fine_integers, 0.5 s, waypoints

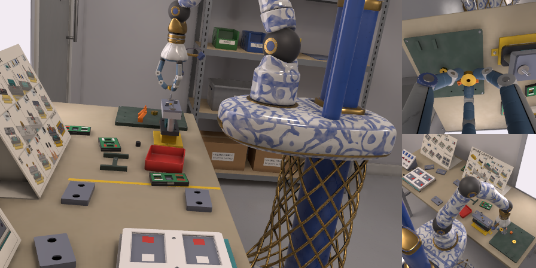R 339 -241 133, 1 -1 -100, 66 75 0, 21, tips 0 -19 146, 14 8 146, -17 10 146. Base. Camera 570 1261 426, -22 -93 -29, -97 20 12
33879,-24140,13269,11047,29333,-58,2053,0,-1859,14610,1447,807,14607,-1716,954,14567,0,0,0

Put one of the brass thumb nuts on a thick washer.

34211,-21364,16223,-1338,31380,-239,556,0,-1123,14243,400,180,14073,-755,459,14132,38,-1,1
